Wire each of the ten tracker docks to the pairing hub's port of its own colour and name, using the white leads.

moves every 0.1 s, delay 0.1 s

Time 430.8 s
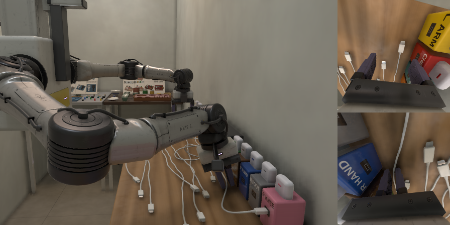C512 R539579409531595503405531496012e465534352 L518568569500600505600500508078e447516607

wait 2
R500499500
R500497500
R498490500
R495483501500500501528
R491478510499500505500
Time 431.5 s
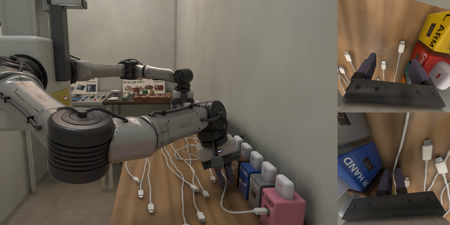C512 R538575409531595503405531496012e465532351 L518568569500600505600500508078e447516607

R488477519498499509500
R487481526496498514500
R488488525495499517500
R491494519496499516500
R494496511497499513500
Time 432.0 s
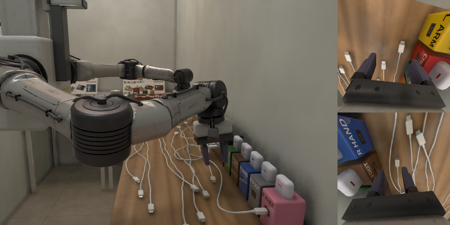C512 R532567420507600497400507493040e474529361 L518568569500600505600500508078e447516607

R496498505498499508500
hold
hold
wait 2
R501506498500500500485 L501505501500500500475
R500513497 L502512502
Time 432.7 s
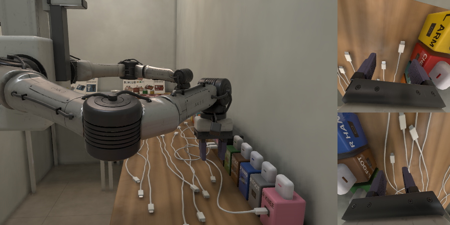C512 R531567421501600496400500492040e476529363 L518568569500600505600500508078e447517607

R500521497 L503519503
R500525497e498507499 L502522503
R500525498 L502521502
R500520499 L501518501
R500514500 L501513500
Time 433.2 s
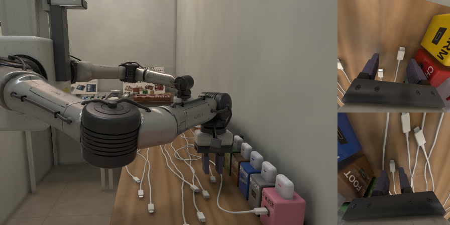C512 R531578420500600495400500492025e475533363 L519578570499600505600500508058e448521606

R500509500 L500507500
hold
L500501500
hold
L500500500500499500470
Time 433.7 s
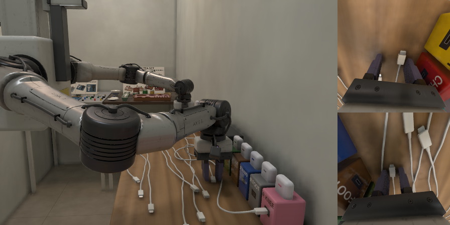C512 R531581420501600495400500492025e475534363 L519581570500600505600500508053e448522606

hold
hold
hold
hold
hold
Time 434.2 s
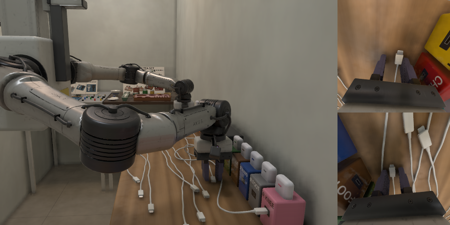C512 R531581420501600495400500492025e475534363 L519581570500600505600500509027e448522606

hold
hold
L500501500
L500504500
R500502500500500501475 L500505500500500500476
L500503500
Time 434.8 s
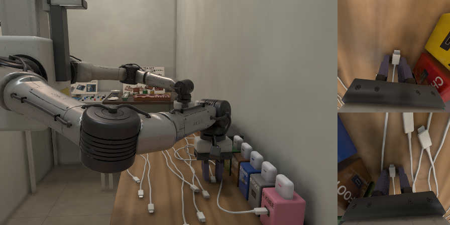C512 R531581420501600495400500492025e475534363 L519582570500600505600500509023e448522606

hold
hold
hold
hold
hold
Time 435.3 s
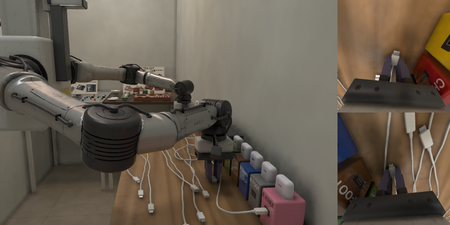C512 R532581420501600495400500492012e475534363 L520582570500600505600500509015e448522606

hold
R497496500 L499494500
R497489501 L498485499500501500500
R499486501500498500500 L497474497500504500500
R500486502500495500500 L496468495500508500500
R499488502500490500500 L496466491500513500500
